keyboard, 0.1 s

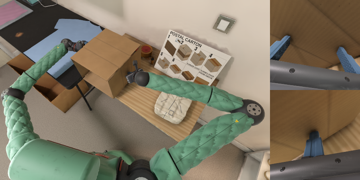R -55 781 566, -41 65 64, 84 0 54, 0. L -338 785 766, 95 15 -28, -24 91 -35, 110. Camera 1703, -2 87 49, 100 2 0

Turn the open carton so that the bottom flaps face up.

R> r7 L> a1 r7 s1 k1 j1
